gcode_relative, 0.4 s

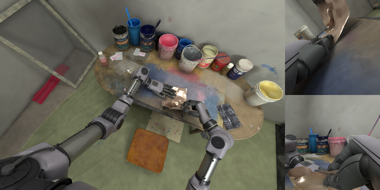R 501 -87 610, 13 78 -61, 86 22 46, 0, tips 15 37 126, 21 51 126, 5 49 126, -12 43 56, -28 40 51. L 579 54 456, 4 -39 -92, -7 92 -39, 29, tips 55 -104 74, 30 -143 97, 5 -153 102, -20 -145 97, -45 -123 84. Base. Camera 216 26 1197, 39 18 -91, 42 -91 0

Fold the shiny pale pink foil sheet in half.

T1 G91 G1 X29.8 Y8.1 Z5.6 A-3.0 B11.5 C-0.2 S0.0
T2 G91 G1 X0.0 Y0.0 Z0.0 A0.0 B0.0 C0.0 S14.8
